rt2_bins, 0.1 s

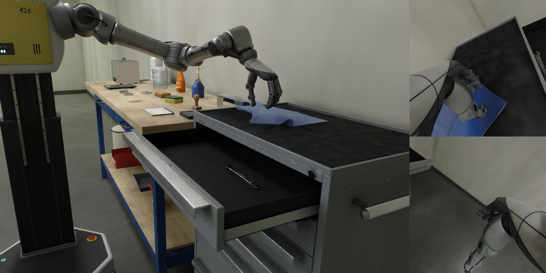R 479 -201 361, 0 0 -100, 100 0 0, 104, tips 9 -10 133, 25 112 135, 7 113 135, -11 113 131. L 603 707 175, 0 -1 -100, -88 -47 0, 39, tips 14 -23 134, 25 -78 136, 7 -79 135, -11 -79 131. Camera 1473 69 361, -86 43 -27, 44 90 0

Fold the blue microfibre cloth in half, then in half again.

0 128 128 128 128 128 128 0 128 128 128 128 128 128 128 128 128 128 128 128 128 128 119 128 128 128 157 128 128 128 128 128 128 128 128 128 128 128 128
